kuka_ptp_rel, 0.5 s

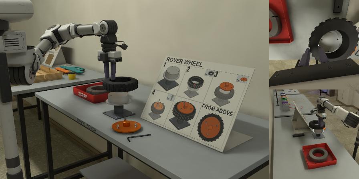R joints -41 110 72 120 64 95 -91, 590 -160 165, 1 0 -100, 13 -99 0, 29. Torso joints 550. Base. Camera -200 -1178 438, 66 71 -25, 73 -68 0

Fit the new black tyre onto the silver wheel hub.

PTP_REL {A1 0.26, A2 -0.62, A3 0.81, A4 2.83, A5 0.80, A6 -1.48, A7 -2.49}
GRIP(0.0)
